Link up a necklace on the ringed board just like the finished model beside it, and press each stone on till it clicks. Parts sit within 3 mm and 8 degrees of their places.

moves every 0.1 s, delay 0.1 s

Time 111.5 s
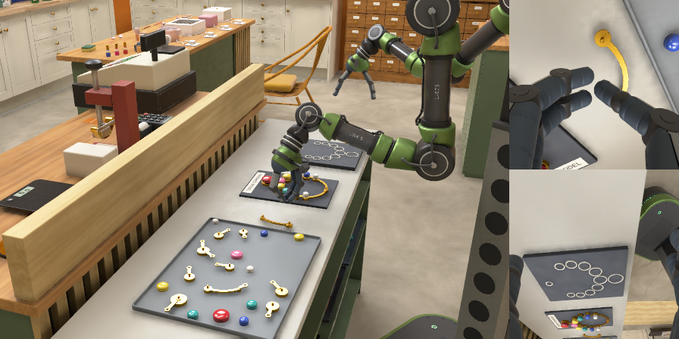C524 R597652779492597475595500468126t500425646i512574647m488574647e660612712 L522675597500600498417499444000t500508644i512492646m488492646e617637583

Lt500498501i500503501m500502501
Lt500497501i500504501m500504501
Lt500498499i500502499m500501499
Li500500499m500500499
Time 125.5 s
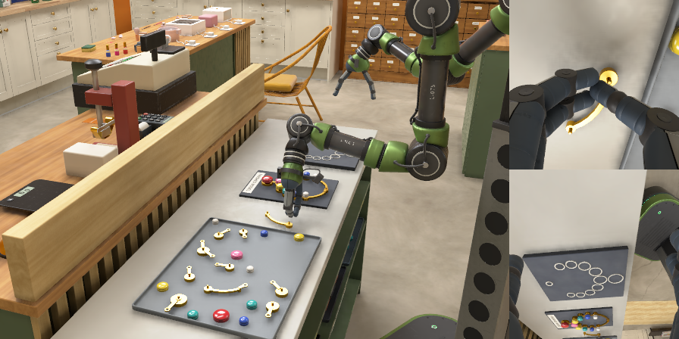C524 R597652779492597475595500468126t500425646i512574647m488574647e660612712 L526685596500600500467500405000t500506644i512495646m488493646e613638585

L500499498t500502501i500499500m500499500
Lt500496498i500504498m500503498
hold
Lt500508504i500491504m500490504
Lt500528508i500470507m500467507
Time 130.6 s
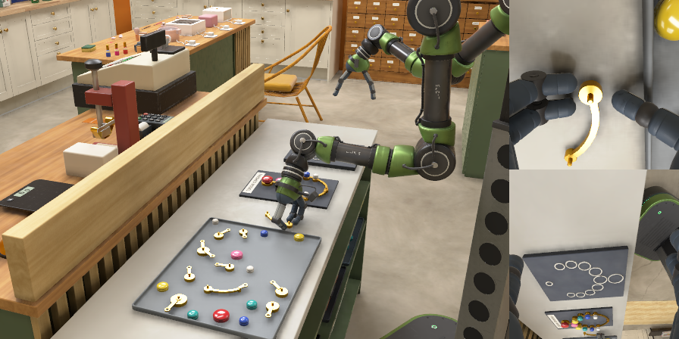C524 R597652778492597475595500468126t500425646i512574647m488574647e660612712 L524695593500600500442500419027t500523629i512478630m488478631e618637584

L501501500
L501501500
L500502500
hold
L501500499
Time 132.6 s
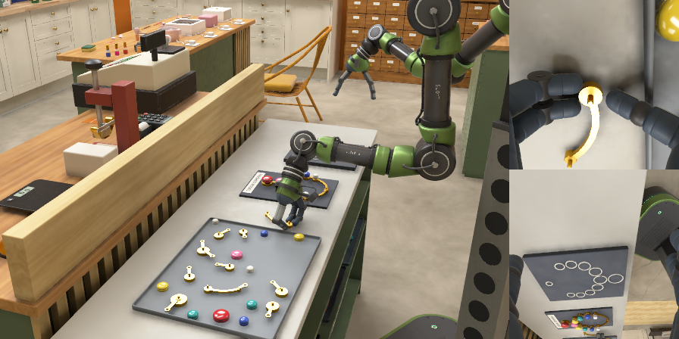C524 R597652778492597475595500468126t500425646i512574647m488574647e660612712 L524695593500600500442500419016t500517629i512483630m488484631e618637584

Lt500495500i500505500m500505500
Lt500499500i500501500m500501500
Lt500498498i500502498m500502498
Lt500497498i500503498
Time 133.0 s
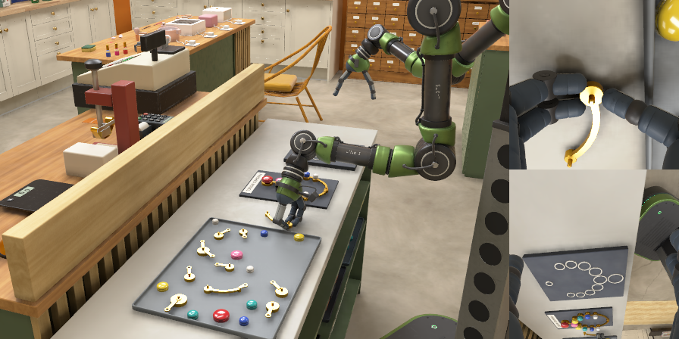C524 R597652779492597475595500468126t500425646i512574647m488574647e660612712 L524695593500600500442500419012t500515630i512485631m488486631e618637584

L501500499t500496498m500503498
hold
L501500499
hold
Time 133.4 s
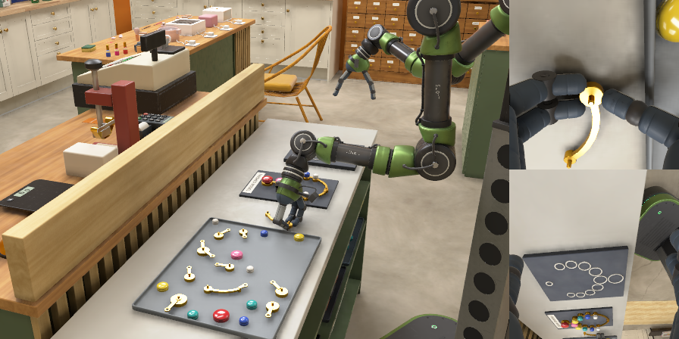C524 R597652778492597475595500468126t500425646i512574647m488574647e660612712 L524695593500600500442500419012t500515629i512485631m488486631e618637584

L500501500
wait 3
L501498499
L501494500
L501491499
L500489499
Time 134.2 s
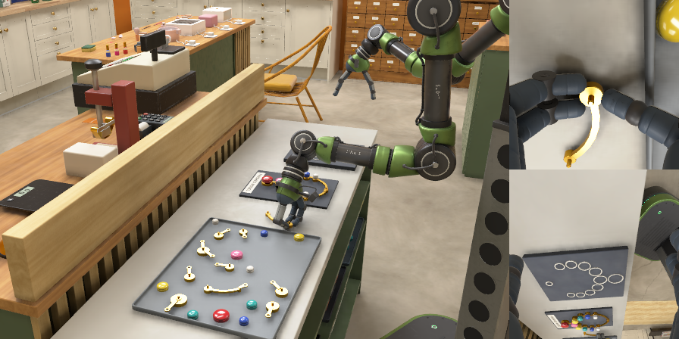C524 R597652779492597475595500468126t500425646i512574647m488574647e660612712 L524694593500600500442500419011t500514629i512485631m488486631e618637584

L501492499
hold
hold
L500499499
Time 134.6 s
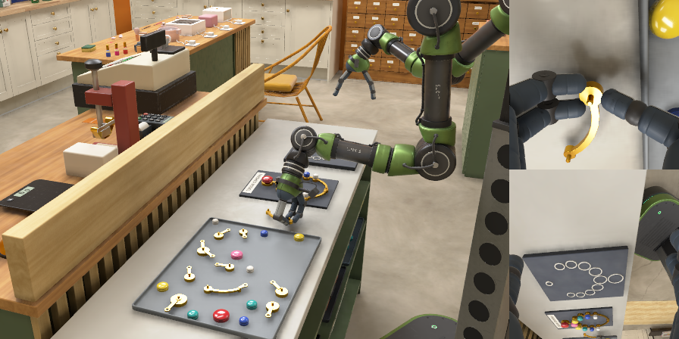C524 R597652778492597475595500468126t500425646i512574647m488574647e660612712 L524692593500600500442500419011t500514629i512485631m488486631e618637584

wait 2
L501499503500501500500
L501499507500503500500
L501499514500505500500i500504498
L502499518500506500500
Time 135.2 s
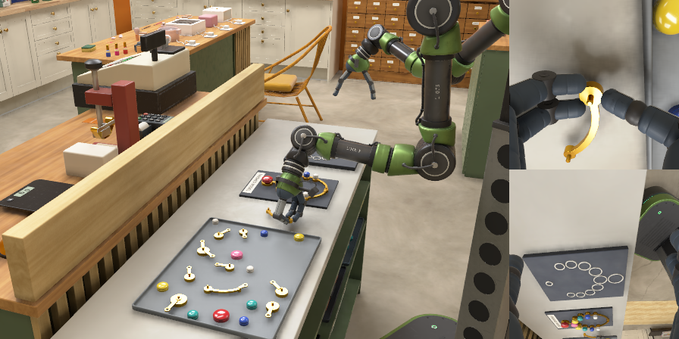C524 R597652778492597475595500468126t500425646i512574647m488574647e660612712 L524691595500600500439500420011t500514629i512485631m488486631e617637583

L502498521500507500500
L503498522501507500500
L503498522501507500500
L503498522501507500500
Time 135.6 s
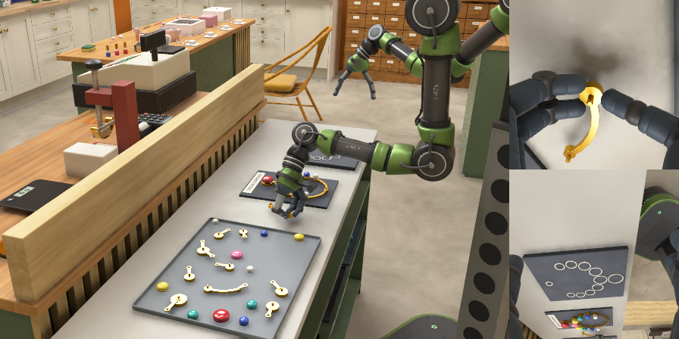C524 R597652779492597475595500468126t500425646i512574647m488574647e660612712 L525691603500600500433500426011t500514629i512485631m488486631e617637582

L503498522500508500500
L502498522500507500500
L502498517500506500500
L501499511
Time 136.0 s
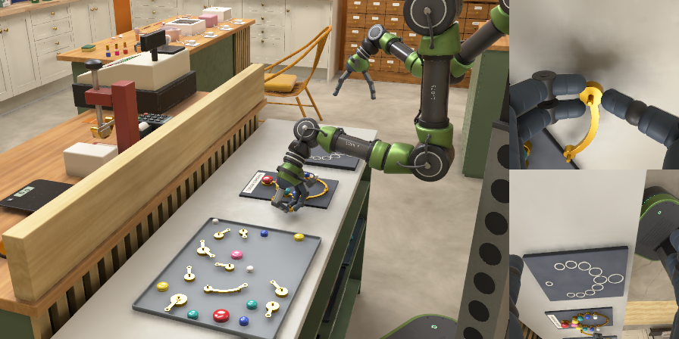C524 R597652779492597475595500468126t500425646i512574647m488574647e660612712 L526691611500600499427500432011t500514629i512485631m488486631e615637582

L501499505501502500500
hold
hold
hold
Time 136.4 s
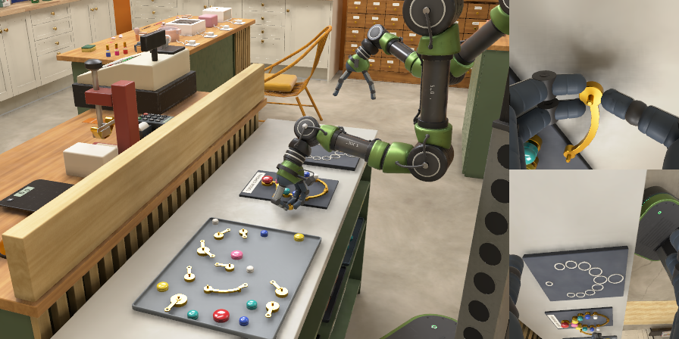C524 R597652778492597475595500468126t500425646i512574647m488574647e660612712 L526690612500600500426500433011t500514629i512485631m488486631e615637582

L500493500
L500485500
L501473504500501500500
L502466508500502500500
L504470520500505500500
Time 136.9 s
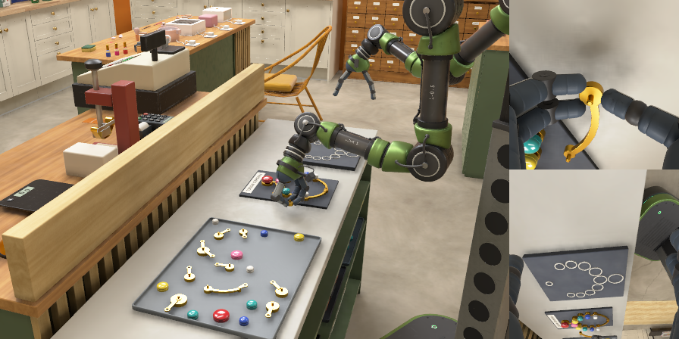C524 R597652778492597475595500468126t500425646i512574647m488574647e660612712 L526683613500600500425500434011t500514629i512485631m488486631e614637582

L507480531500507500500
L509491539500509500500
L510496542500509500500
L509499543500510500500i500505497m500502499
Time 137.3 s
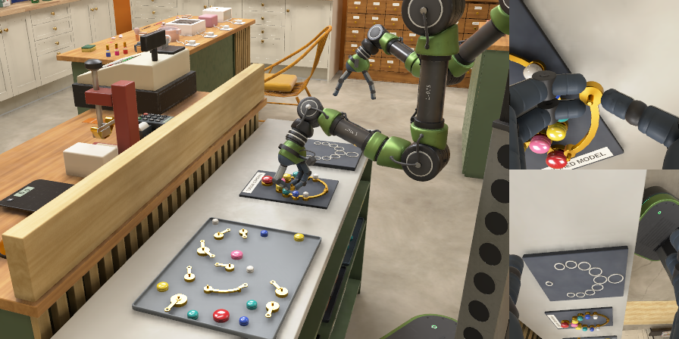C524 R597652779492597475595500468126t500425646i512574647m488574647e660612712 L528678624500600500420499440011t500514629i512485631m488486631e610638584

L508499543501510499500
L507499543501510499500
L507499543501510500500
L508499543500509500500
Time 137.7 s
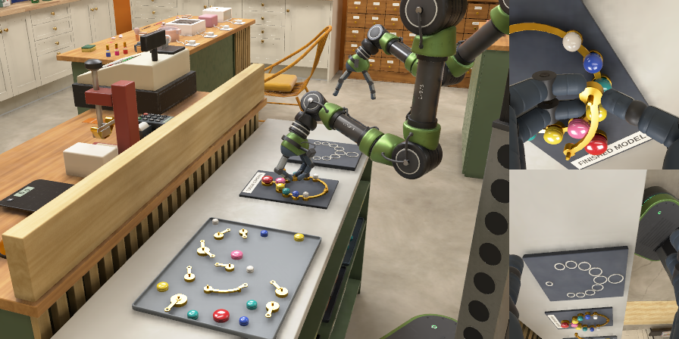C524 R597652779492597475595500468126t500425646i512574647m488574647e660612712 L530678639500600500414500450011t500514629i512485631m488486631e605638588

L509498543501509500500
L510498543501507500500
L511498543501505500500
L512499543
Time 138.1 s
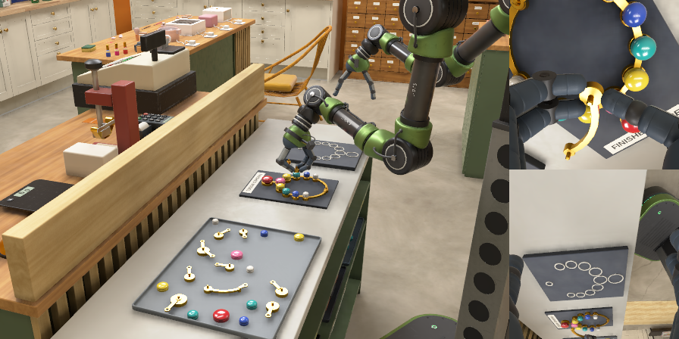C524 R597652779492597475595500468126t500425646i512574647m488574647e660612712 L533678654500600500409499458011t500514629i512485631m488486631e600637594

L511499543501500500500
L511499542500498499500
L511500541
L513500540500498500500t500498500
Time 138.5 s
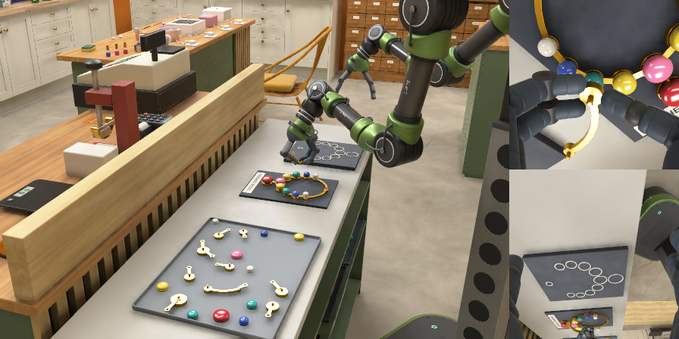C524 R597652779492597475595500468126t500425646i512574647m488574647e660612712 L538678671500600499409500458011t500514629i512485631m488486631e596636604

L513501540501498500500t500499500i500504498m500502500
L512500540501498500500
L511500541501498500500t500498499m500501500
L510499542
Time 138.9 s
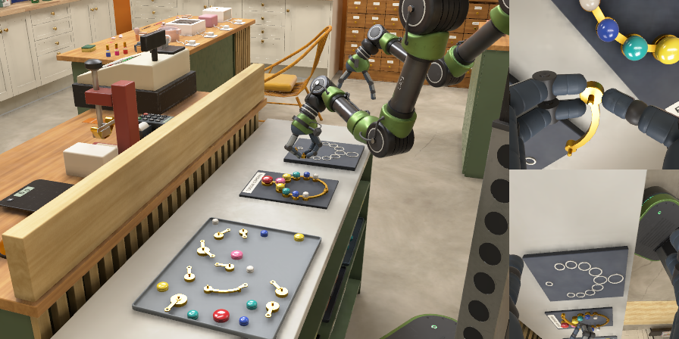C524 R597652779492597475595500468126t500425646i512574647m488574647e660612712 L542678685500600500410500456011t500515630i512486630m488487631e593633615

L511499542501498500500
L511500542
L511502541500498499500
L511508537
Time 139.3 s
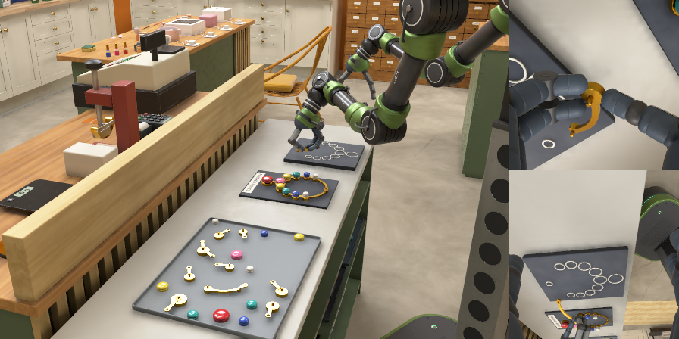C524 R597652779492597475595500468126t500425646i512574647m488574647e660612712 L545679701500600500411500454011t500515629i512486630m488487631e591628627

L510512531500499500500
L508514522m500502498
L505510514t500497499
L502506506
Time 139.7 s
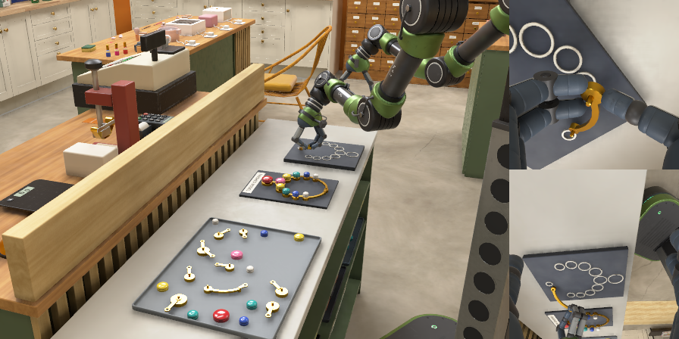C524 R597652779492597475595500468126t500425646i512574647m488574647e660612712 L548683709500600499412499453011t500515629i512486630m488487630e590623636

hold
hold
Lt500499500
hold
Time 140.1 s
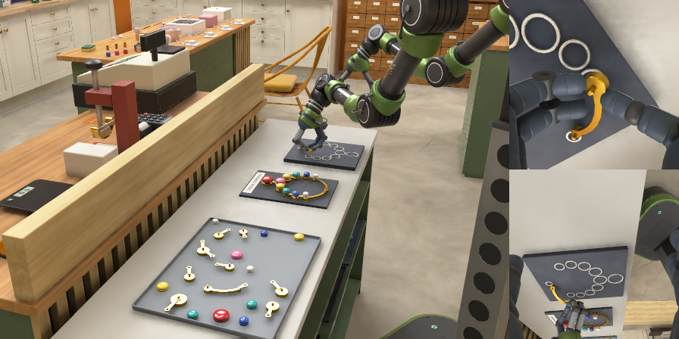C524 R597652779492597475595500468126t500425646i512574647m488574647e660612712 L548684711500600499412500453009t500513629i512485631m488488629e590622636

hold
Lt500499499i500501500m500501500
L500499498t500498499i500500501
L500499499t500495500i500503501m500504501
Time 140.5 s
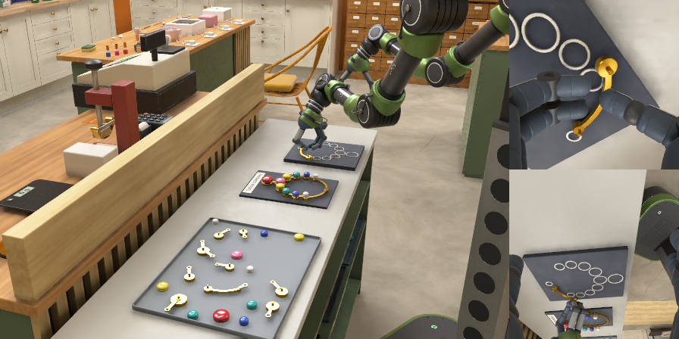C524 R597652779492597475595500468126t500425646i512574647m488574647e660612712 L548684711500600500411500453006t500512629i512489630m488489629e590622636

Lt500496501
Lt500496501i500504501m500504501
Lt500496500i500504500m500505500
Li500504500m500504500
L500499498t500501500i500499500m500499500
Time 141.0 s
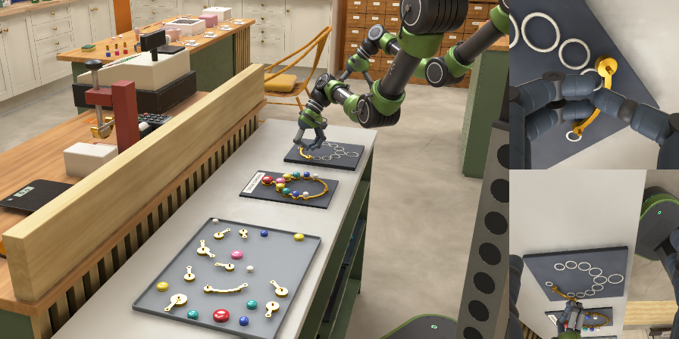C524 R597652779492597475595500468126t500425646i512574647m488574647e660612712 L548684711500600500411500453000t500507629i512493630m488494630e590622636

L499499496501501499500t500507500i500493500m500493500
L498500492501502498500t500513500i500487500m500487500
L497501488502504497500t500515500i500486500m500485500
L497502486502504496500
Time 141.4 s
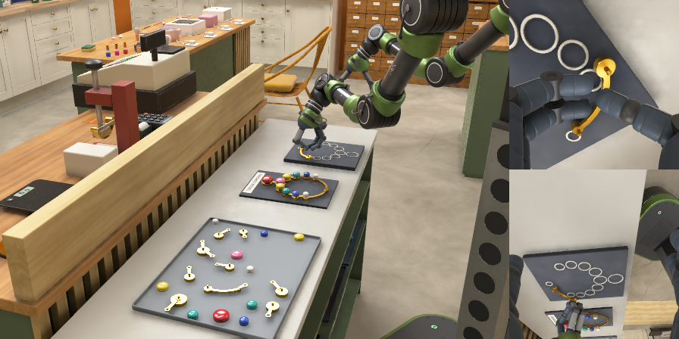C524 R597652779492597475595500468126t500425646i512574647m488574647e660612712 L548684709501600500411501455011t500515629i512486630m488487630e590624634

L498501487502504496500
L499501491
L500501495
L500504498
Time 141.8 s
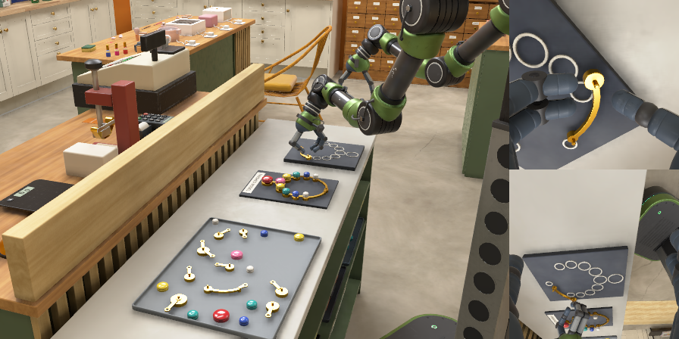C524 R597652779492597475595500468126t500425646i512574647m488574647e660612712 L547684706505600502409506459027t500523629i512479630m488478631e590626630

L500507498
L500509499
L500507498
L500504499
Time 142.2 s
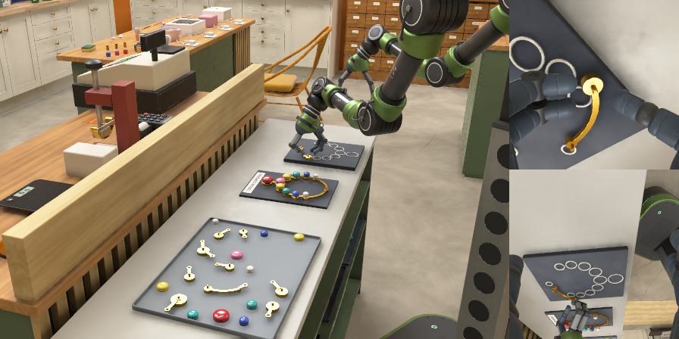C524 R597652779492597475595500468126t500425646i512574647m488574647e660612712 L547687706505600502409506459028t500523629i512478630m488478631e590626630

hold
hold
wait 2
Lt500498500i500501500m500502500
L500501499t500498499
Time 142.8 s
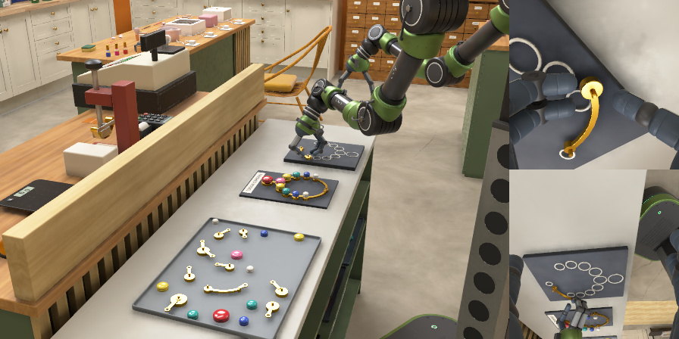C524 R597652779492597475595500468126t500425646i512574647m488574647e660612712 L547688706505600502409506459027t500523629i512478630m488478631e590626630

L500503499t500499500m500501500
L500504499
L500503498
L500502498
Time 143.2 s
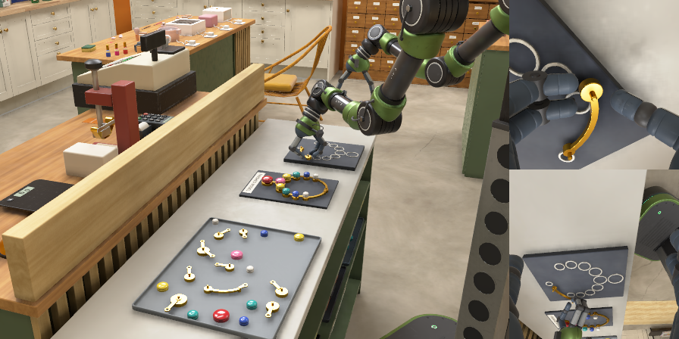C524 R597652779492597475595500468126t500425646i512574647m488574647e660612712 L547689706505600502409506459025t500522629i512479630m488479630e590626630

L500502498
L500502499
hold
L500501499
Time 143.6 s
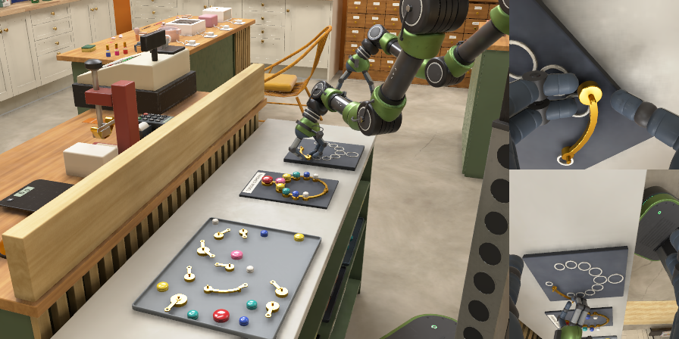C524 R597652779492597475595500468126t500425646i512574647m488574647e660612712 L547690706505600502409506459025t500522629i512479630m488479630e590626630

L500501499
L500501499
L501501499
hold
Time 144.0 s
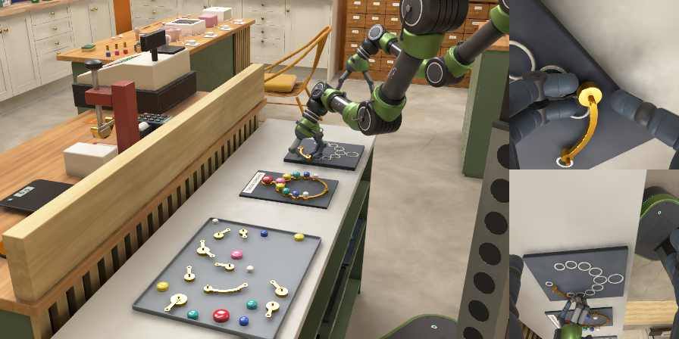C524 R597652779492597475595500468126t500425646i512574647m488574647e660612712 L547691706505600502409506459025t500522629i512479630m488479630e590626631

L501501499
L500501499t500499500
L500502499
L500499499
hold
Lt500500501m500501500
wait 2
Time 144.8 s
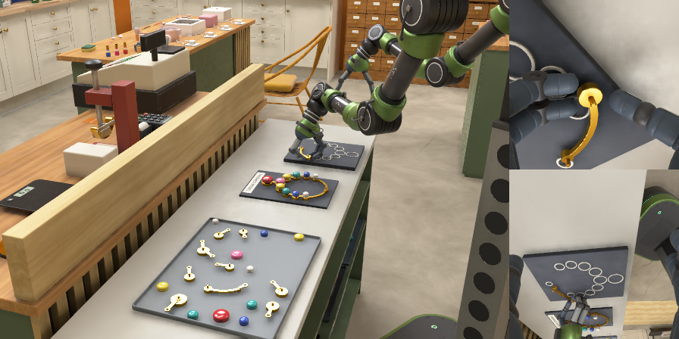C524 R597652779492597475595500468126t500425646i512574647m488574647e660612712 L547691706505600502409506459024t500521630i512479630m488480630e590626631

hold
Lt500495500i500505500m500505500
hold
Lt500495500m500505500
Lt500495500i500505500m500505500
Lt500495500i500505500m500505500
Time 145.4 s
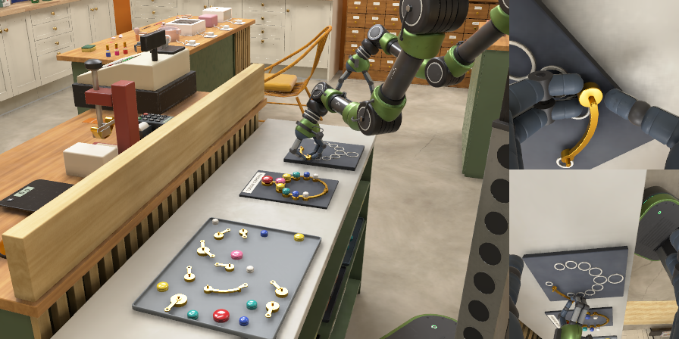C524 R597652779492597475595500468126t500425646i512574647m488574647e660612712 L547691706505600502409506459015t500516630i512484630m488485630e590626631

Lt500497500m500505500
Lt500499499i500500499m500501499
Lt500497497i500501498m500502498
Lt500496497
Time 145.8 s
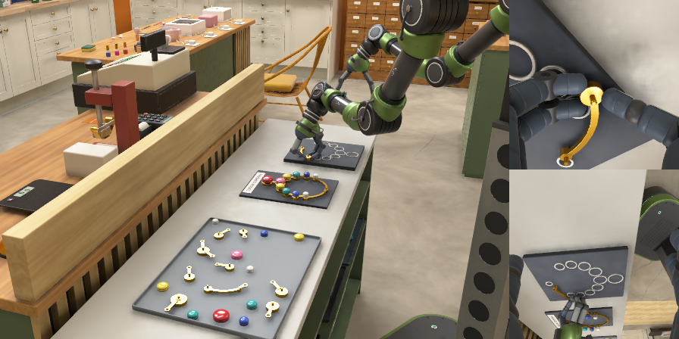C524 R597652779492597475595500468126t500425646i512574647m488574647e660612712 L547691706505600502409506459012t500515630i512485631m488486631e590626631

L500500499t500495498i500503499m500503499
L501500499t500496499m500503499
hold
L501501499
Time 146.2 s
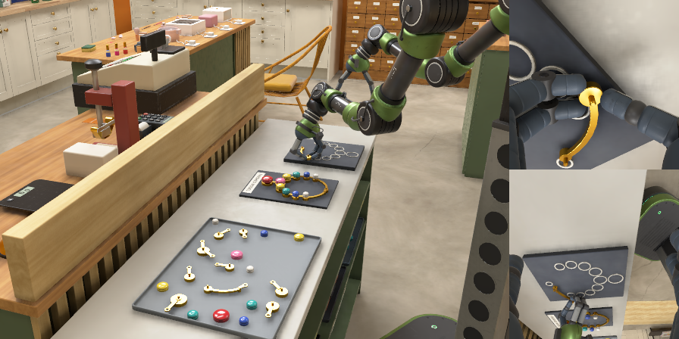C524 R597652779492597475595500468126t500425646i512574647m488574647e660612712 L547691706505600502409506459011t500514630i512485630m488486631e590626631

hold
L500500499
hold
hold
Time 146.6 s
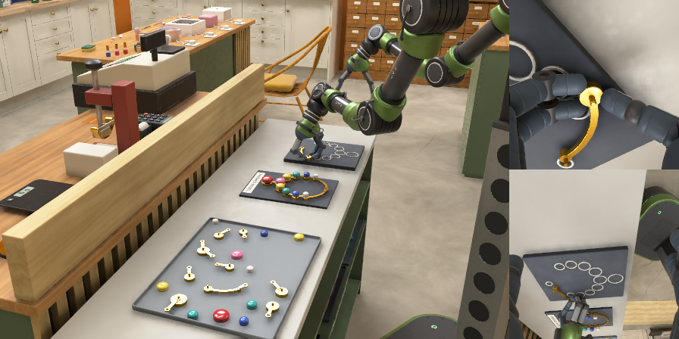C524 R597652779492597475595500468126t500425646i512574647m488574647e660612712 L547691706505600502409506459011t500514630i512485630m488486631e590626631

L500498499
L500496499
L500494499
L500492498
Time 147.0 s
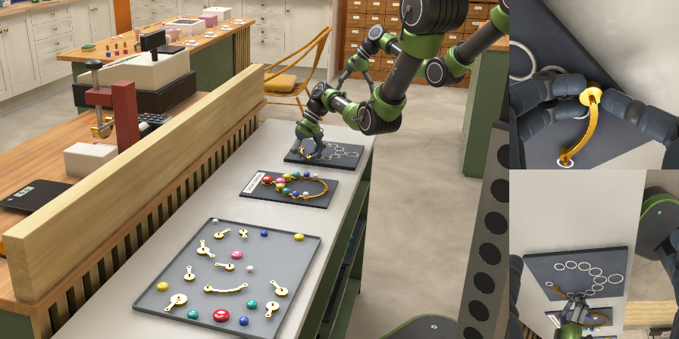C524 R597652779492597475595500468126t500425646i512574647m488574647e660612712 L547690706505600502409506459011t500514630i512485630m488486631e590626631

L500492498i500503499m500504498
L500493498
hold
hold
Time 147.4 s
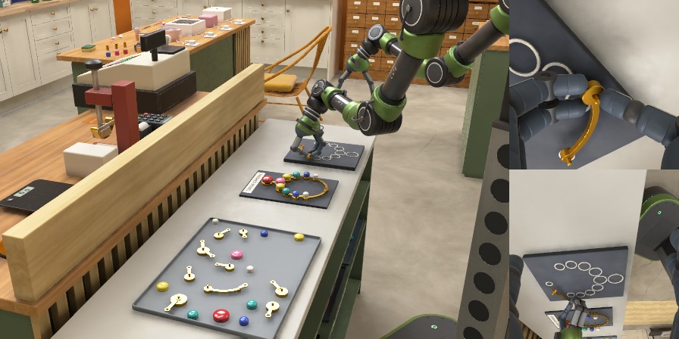C524 R597652779492597475595500468126t500425646i512574647m488574647e660612712 L547688706505600502409506459009t500513629i512486630m488487631e590626630

hold
L501499500
L501499502500499501500
L501499504500498502500
L501499505499497503500
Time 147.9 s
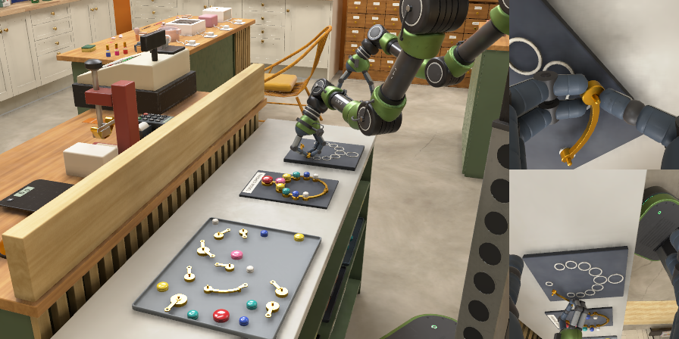C524 R597652779492597475595500468126t500425646i512574647m488574647e660612712 L547688706505600502409505458009t500513629i512486630m488487631e590625631

L501499506498496504500
L502499506498496504500
L502499506498496504500
L502500506498496503500
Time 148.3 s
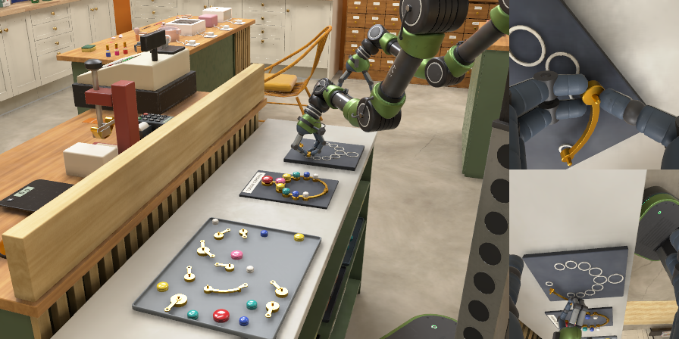C524 R597652779492597475595500468126t500425646i512574647m488574647e660612712 L547688709500600500411500454009t500513629i512486630m488487631e590623635

L501500506499496504500
L501501505499497503500
L501501504499498503500
hold
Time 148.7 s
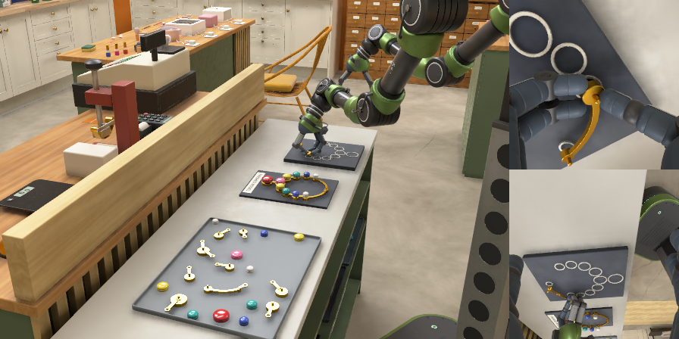C524 R597652779492597475595500468126t500425646i512574647m488574647e660612712 L548688711496600498413495450009t500513629i512486630m488487631e590621639

L501500501499499501500t500498499m500505497
hold
L500499499
hold
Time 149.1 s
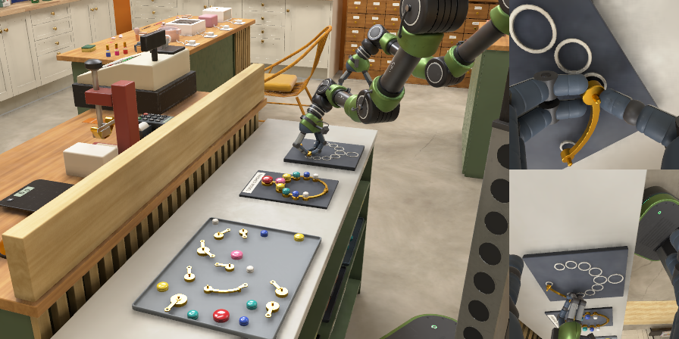C524 R597652779492597475595500468126t500425646i512574647m488574647e660612712 L548688712495600497414494449009t500513629i512487630m488487631e590620640

hold
Li500502499m500504497
L499500498t500499500i500501500
hold
L499500499
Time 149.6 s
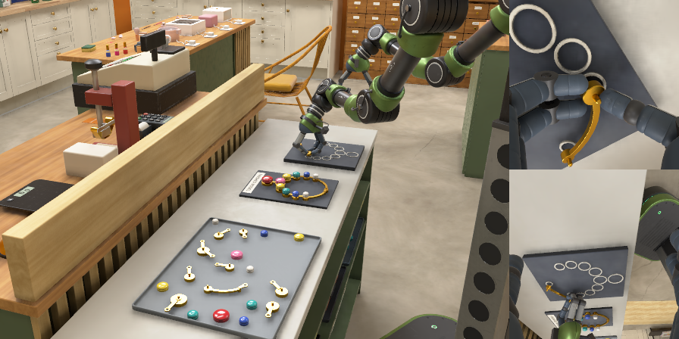C524 R597652779492597475595500468126t500425646i512574647m488574647e660612712 L548689711495600497414494449009t500513629i512487630m488487631e590620640

Lm500503498
L500500499
hold
L501501498
hold
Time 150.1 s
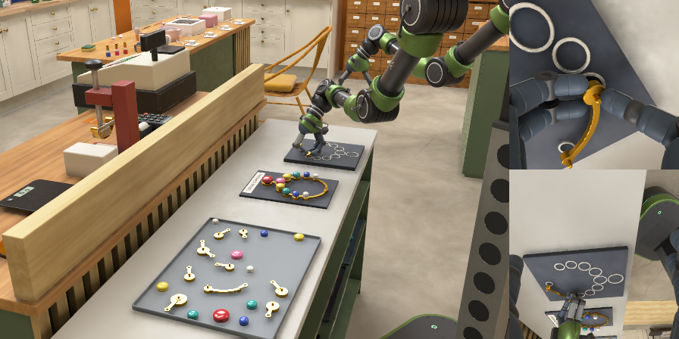C524 R597652779492597475595500468126t500425646i512574647m488574647e660612712 L547689711495600497414494449009t500513630i512487630m488487631e590620640

L500501499
hold
hold
L500500499
